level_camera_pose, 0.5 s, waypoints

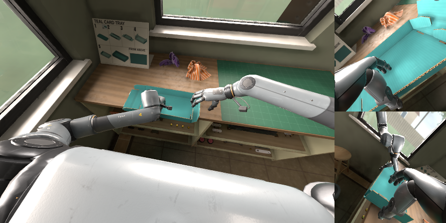R 184 499 322, -20 98 4, -96 -21 20, 80, tips 17 -1 124, 28 93 125, 6 99 125, -17 98 121. L -42 598 356, -3 99 -15, -20 -16 -97, 86, tips 17 2 124, 28 -100 125, 6 -101 123, -17 -95 121. Base. Head 10 60. Camera 1424, 0 87 50, 100 0 0
R546625330480598504404479520080t500500500i500500500m500500500r500500500 L490649339497599485480484403086t500500500i500500500m500500500r500500500 B500500500 E500500

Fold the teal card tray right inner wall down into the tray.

R557627336468594507408467520044t500519500i499485500m500478500r502479499 L489652338496598481479480404085t500499500m500500502 E499500
